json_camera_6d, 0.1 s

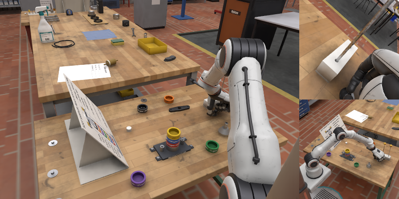R 358 82 1216, -3 84 55, 82 -29 49, 0, tips 25 52 154, 26 80 156, 9 62 95, -14 58 85, -30 58 77. Base. Camera 725, 3 -84 -55
{"arm": {"position": [0.358, 0.082, 1.216], "rotation": [-0.573, -0.463, 0.676, 0.819, -0.293, 0.494], "gripper": 0.000, "thumb": [0.025, 0.052, 0.154], "index": [0.026, 0.080, 0.156], "middle": [0.009, 0.062, 0.095], "ring": [-0.014, 0.058, 0.085], "little": [-0.030, 0.058, 0.077]}, "base": [0.000, 0.000, 0.000]}

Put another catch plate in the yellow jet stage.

{"arm": {"position": [0.358, 0.079, 1.214], "rotation": [-0.573, -0.463, 0.676, 0.819, -0.293, 0.494], "gripper": 0.000, "thumb": [0.024, 0.054, 0.153], "index": [0.026, 0.077, 0.155], "middle": [0.009, 0.062, 0.092], "ring": [-0.014, 0.059, 0.082], "little": [-0.030, 0.059, 0.075]}, "base": [0.000, 0.000, 0.000]}
